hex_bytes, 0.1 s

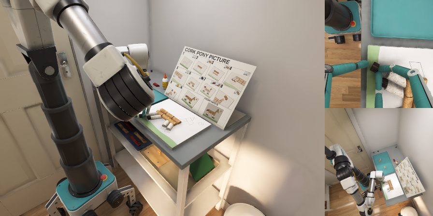R -94 504 716, 0 100 -1, 98 0 21, 17, tips 0 -32 199, 5 2 199, -6 3 199. Base. Camera 532, 0 55 84, 100 0 0

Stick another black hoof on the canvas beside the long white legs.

800800800800800800DB480080080080D80E800800800800800800800
